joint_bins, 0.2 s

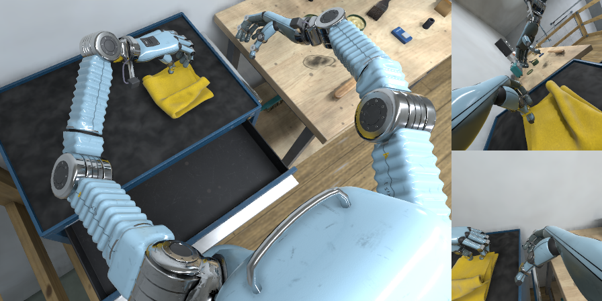R joints 108 13 -148 33 -138 -44 -24, 685 136 1084, -44 52 -73, 85 50 -16, 70, tips 16 46 128, 25 132 127, 7 132 128, -11 133 123, -28 136 106. L joints 35 55 -2 73 90 -69 -46, 610 329 1024, 8 -8 -99, -74 67 -12, 28, tips 16 -67 126, 25 -112 127, 7 -112 127, -11 -113 123, -28 -116 106. Torso joints 441. Camera 64 152 1709, 41 -1 -91, 17 -98 9

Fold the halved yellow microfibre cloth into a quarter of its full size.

128 128 128 129 128 128 128 165 128 128 128 128 128 128 128 128 128 128 128 128 128 128 128 143 120 116 114 118 130 129 69 128 128 128 128 128 128 128 128 128 128 128 128 128 128 128 128
